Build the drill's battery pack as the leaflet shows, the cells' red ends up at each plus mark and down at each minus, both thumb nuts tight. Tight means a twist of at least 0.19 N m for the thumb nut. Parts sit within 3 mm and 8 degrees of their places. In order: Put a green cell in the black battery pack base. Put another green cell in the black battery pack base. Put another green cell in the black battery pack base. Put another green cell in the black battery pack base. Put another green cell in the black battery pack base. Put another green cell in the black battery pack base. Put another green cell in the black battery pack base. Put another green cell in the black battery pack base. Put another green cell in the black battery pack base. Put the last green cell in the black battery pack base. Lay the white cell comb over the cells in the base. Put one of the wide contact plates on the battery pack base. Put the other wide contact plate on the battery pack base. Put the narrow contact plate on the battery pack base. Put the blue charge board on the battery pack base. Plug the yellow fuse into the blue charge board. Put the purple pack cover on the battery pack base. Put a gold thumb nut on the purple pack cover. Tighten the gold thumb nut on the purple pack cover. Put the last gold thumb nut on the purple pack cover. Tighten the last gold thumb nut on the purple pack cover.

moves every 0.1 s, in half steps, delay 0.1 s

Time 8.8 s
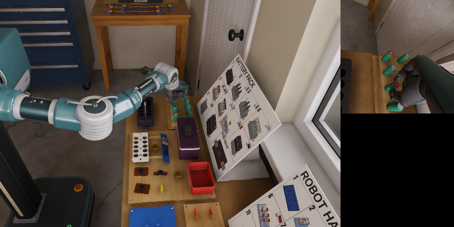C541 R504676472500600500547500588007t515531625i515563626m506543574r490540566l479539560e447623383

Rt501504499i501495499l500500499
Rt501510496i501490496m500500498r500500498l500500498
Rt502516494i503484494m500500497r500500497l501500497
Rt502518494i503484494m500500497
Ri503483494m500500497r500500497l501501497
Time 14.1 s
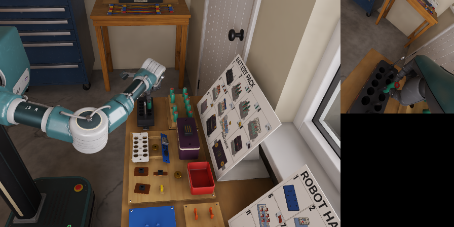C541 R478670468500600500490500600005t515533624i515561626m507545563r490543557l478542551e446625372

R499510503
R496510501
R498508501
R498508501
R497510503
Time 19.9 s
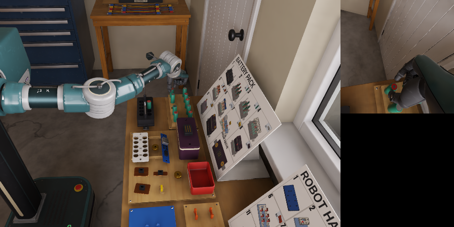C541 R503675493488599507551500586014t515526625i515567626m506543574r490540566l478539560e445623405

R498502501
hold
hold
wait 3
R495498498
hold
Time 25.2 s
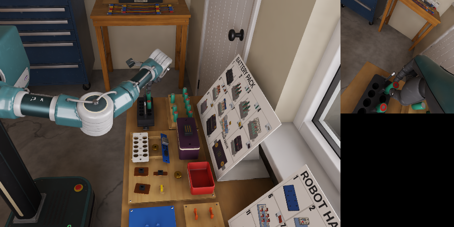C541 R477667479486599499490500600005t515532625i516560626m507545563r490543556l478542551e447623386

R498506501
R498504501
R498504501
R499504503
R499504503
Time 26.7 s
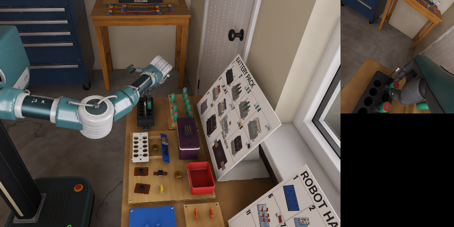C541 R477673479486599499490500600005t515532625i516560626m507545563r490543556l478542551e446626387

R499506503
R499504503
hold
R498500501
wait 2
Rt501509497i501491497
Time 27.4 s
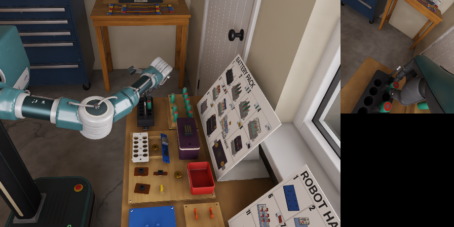C541 R477675479486599499490500600005t515532625i516560626m507545563r490543556l478542551e446627387

Rt500499500i500499500
Ri500501500
Rt500499500i500502500
Rt500499500i500502500
Rt500498500i499502500
Rt500495500i499505500m500499504r500500503l501498502
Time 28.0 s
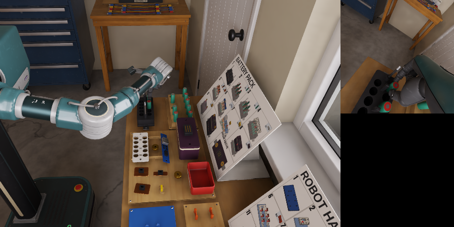C541 R477675479486599499490500600009t515530625i515562626m507545563r490543556l478542551e446627387

Rt500497500r500499504l501498503
Rm500499508r500498507l501498506
Rm500500505l500499505
Rm500501504r500500504l500499503
Rm500500502r500500502l500500502
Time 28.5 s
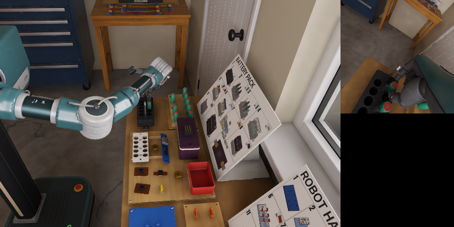C541 R477675479486599499490500600014t515526625i515567626m507544570r490541562l479539556e446627387

Rm500500502r500500502l500500502
Rm499500502
Rm499500502r500500502
hold
Rm500500502
R498492501t500499500i500501500
R501480502m500500501
R503466501
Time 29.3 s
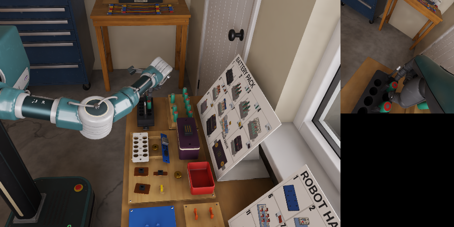C541 R477673479486599499490500600015t515526625i515568626m506544574r490541566l478539559e446626387

R504452501e508472504
R511450494500504500500
R520462484500512500500
R525478476500520500500
R527494469500526500500
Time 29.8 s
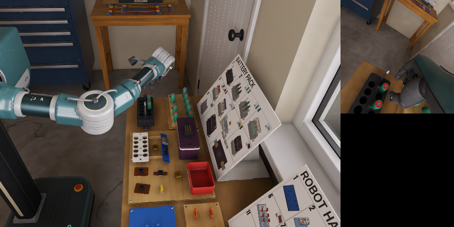C541 R481663478486599500494500600015t515526625i515569626m506544574r490541566l478539559e448621386

R531500463500532500500
R535502462500532500500
R537502461500532500500e498490465
R535500462500532500500
R535498462500532500500
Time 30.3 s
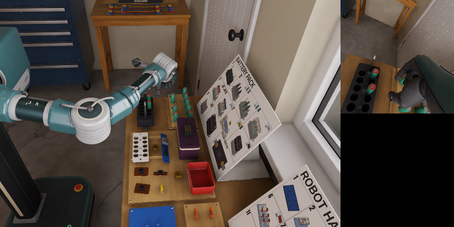C541 R491663467486599504525500597015t515526625i515569626m506544574r490541566l478539559e447618373

R536500464499532498500
R536502464499532498500
R536502464500532500500
R532502465500532500500
R524502472500532500500
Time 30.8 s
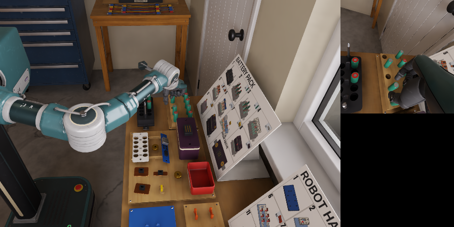C541 R501663456488599508553500585015t515526625i515569626m506544574r490541566l478539559e446617365

R520514480499526498500
R519534482497514499500
R514546486e499518503
R506546494
R498534501
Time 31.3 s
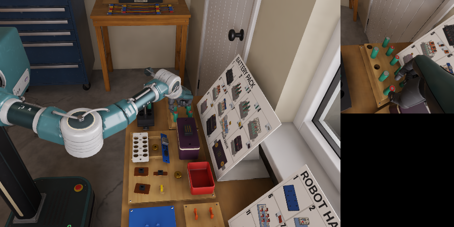C541 R507671451490599509566500575015t515526625i515569626m506544574r490541566l478539559e445620364

R496520501
R498510501
hold
hold
hold
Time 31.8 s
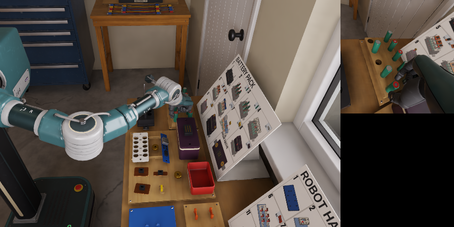C541 R507675451490599509566500575015t515526625i515569626m506544574r490541566l478539559e445621364

R497498503t500507500i500492500
hold
Ri501492499
Rt500506499i501492499
Rt501504499
Rt501511497i502489497m500500498r500500498l501500499
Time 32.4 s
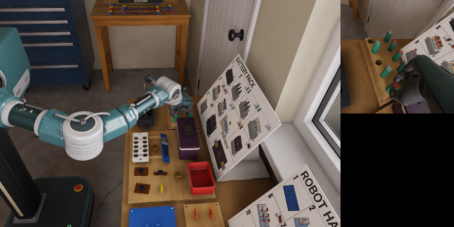C541 R507675451490599509566500575006t515531625i515561626m506543574r490541566l478539559e445621364

Rt502517494i503483493m500500497r500500497l501500497
Rt502519494i503482493m500500497
Rt502520493i503482493m500500497r500500497
Rm500500497r500500497l500500498
Rt502519494m500500497l500500498
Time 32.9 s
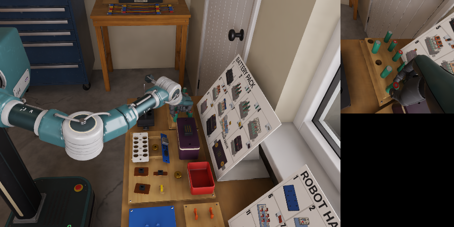C541 R507675451490599509566500575004t515532624i516559626m506544570r490541562l479539556e445621364

Rm500500497r500500497l500501498
Rm500500497l501501498
hold
Rm500500497r500501497l500501498
hold
Rm500500497
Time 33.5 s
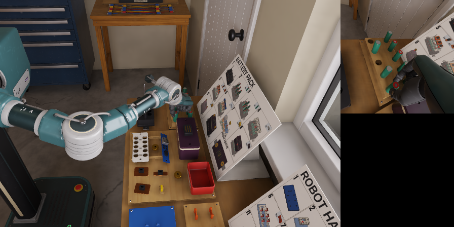C541 R507675451490599509566500575004t515532625i516559626m506544565r490541558l479541552e445621364

R497492503m500501498r500501498l500501499
R497480503
R496462501
R496446499
R490442502500496500500
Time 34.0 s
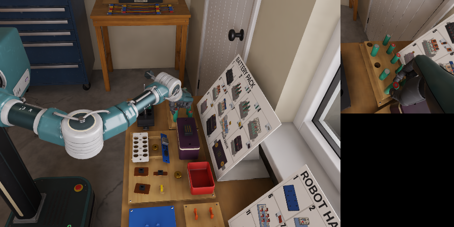C541 R507668451490599509566500575005t515532625i516559626m506545563r490542556l478542551e445618363

R481448507500490500500e501474497
R476462509500482500500
R476480509500472500500
R476494509501466502500
R474496509501466502500
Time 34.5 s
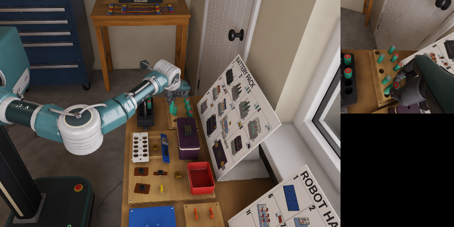C541 R502660452489599507552500585005t515532625i516559626m506545563r490542556l478542551e445615363

R472496510500468500500
R472498510500466500500t503519494m500500499r499501500
R472500510500466500500
R472500510500466500500
R471498508500466500500
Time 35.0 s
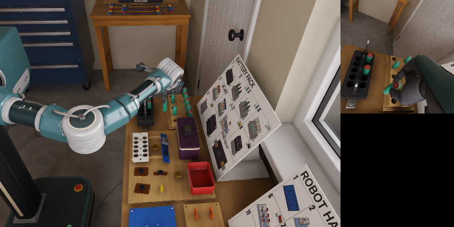C541 R494660454486599503519499598005t515532625i516559626m506545562r490543556l478542551e446618367

R473498508500468500500e505500519
R474500509500468500500
R474500509498468501500
R463502509498476501500
R443508508
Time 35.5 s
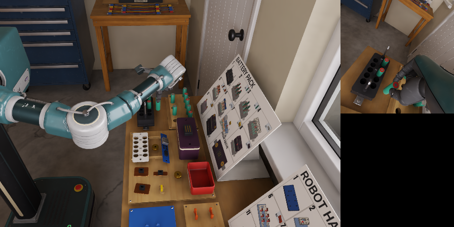C541 R487660457486599499491500600005t515532625i516559626m506545562r490543556l478542551e447619371

R446518504500498500500
R469530503
R490532502
R497522503
R497510503e500500500
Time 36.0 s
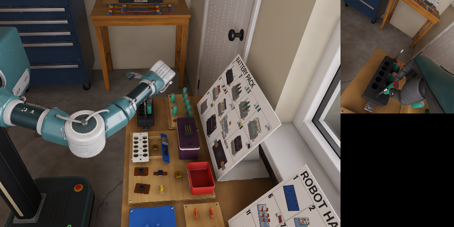C541 R479666457486599499490500599005t515532625i516559626m506545562r490543556l478542551e445624367

hold
R498498501
R498498501
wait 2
R499500503
R499502504
R498502507t504519494
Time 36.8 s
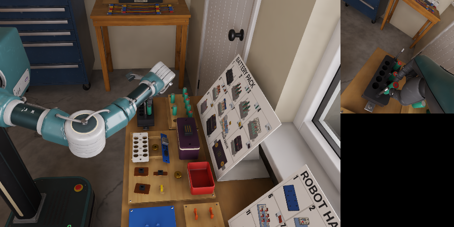C541 R479667457486599499490500599005t515532625i516559626m506545562r490543556l478542551e445623367

R498502505
R499502503
R498504501
R498504501
R498504501
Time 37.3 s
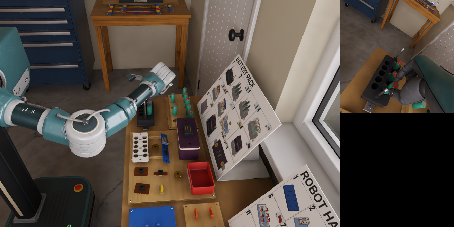C541 R479668458486599499490500599005t517532625i516559626m506545562r490543556l478542551e445624368

R498506501
R498506501
R499506503
R497508503
R496510501t501519494
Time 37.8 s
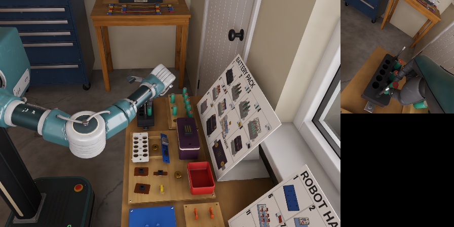C541 R480670458486599499490500599005t517532625i516559626m506545562r490543556l478542551e445625368

R496510501
R496510501
R496510501
R498508501
R499506503
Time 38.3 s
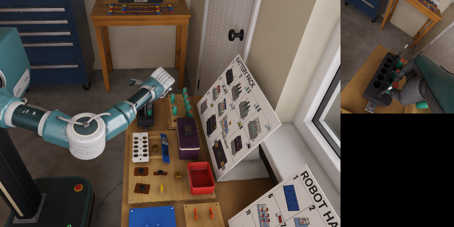C541 R479673457486599499490500599005t517532625i516559626m506545562r490543556l478542551e445626368

R499504503
hold
hold
hold
Rt501510497i501491497
Rt500501500i500499500
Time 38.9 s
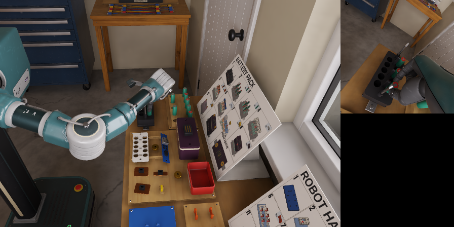C541 R479674458486599499490500599005t517532625i516560626m506545562r490543556l478542551e445627368

Rt500499500i500501500
Rt500498500i500501500
Rt500498500i500502500
Rt500498500i500502500
Rt499495499i499506499m500499504r500498503l500498502
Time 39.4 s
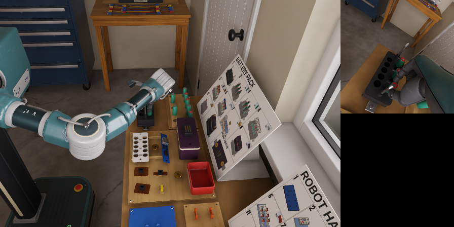C541 R479673458486599499490500599009t517529625i516563626m506545562r490543556l478542551e445627368

Rt499497499i499504499r501497504l501498503
Rm500499508r500498506l501498505
Rt499500500m500500505
Rr500500503
Rm500500502r500500502l500500502
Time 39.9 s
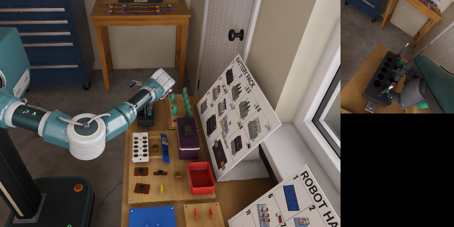C541 R479673458486599499490500599014t515526624i515567625m506544571r490540563l479539557e445627368

Rm500500502r500500502
Rm500500502r500500502l500500502
Rm500500502r500500502l500500502
R498494501t500499500i500501500m500500502r500500502
R500482500m500500502
R503466501
R508452504
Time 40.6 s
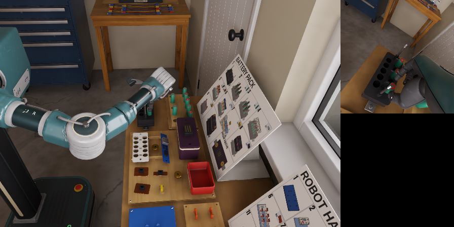C541 R480670457486599499490500599015t515526624i515568625m506543574r490540566l479539559e445625368

R515450507501504496500
R525456510500514489500e505468502
R538470516500520483500
R551482524500524481500
R547496525497526480500
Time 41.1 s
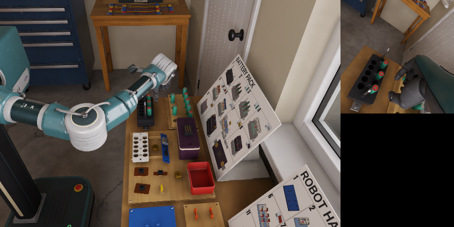C541 R489660461496600500503500600015t515525624i515568625m506543574r490540566l479539559e446618370

R532498518493526479500
R517500513493526479500
R515500512493526481500
R519502512491524482500e504474516
R525504516489524481500
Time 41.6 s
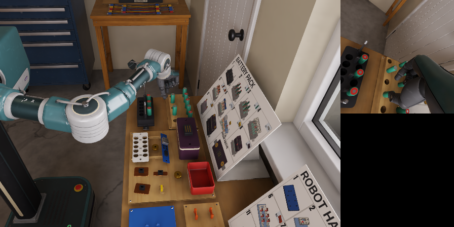C541 R497660464513599492528504596015t515525624i515568625m506543574r490540566l479539559e447612373

R526504520489526481500
R528508520491526482500
R528504520491526482500
R528504520491526480500
R528506520489526481500
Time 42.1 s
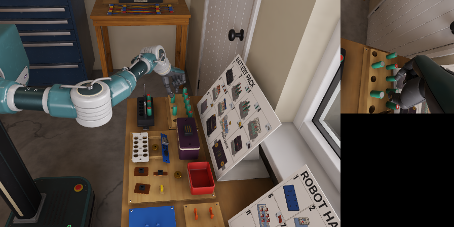C541 R506662468526594478551506586015t515525624i515568625m506543574r490540566l479539559e448608383

R528508520489526481500e499492556
R528508518491524480500
R528506518491524480500
R523506515491526482500
R515508512491526482500e491520557
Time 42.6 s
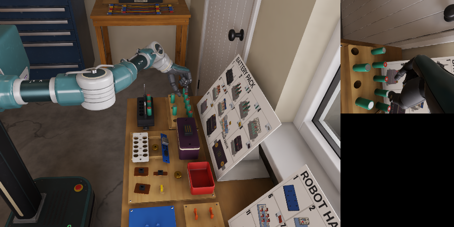C541 R515663472534586462571503570015t515525624i515568625m506543574r490540566l479539559e448607398

R514518510492520484500e491540546
R516536509495510491500e488558538
R513548508497504497500e491566527
R507542502
R499532498
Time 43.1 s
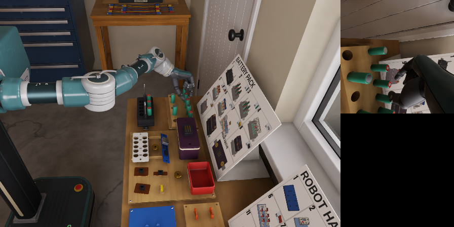C541 R519673474536582455578500563015t515525624i515568625m506543574r490540566l479539559e445620407

R497516499
R496510501
hold
R498500501
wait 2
Rt500505500i500496500
R496502501
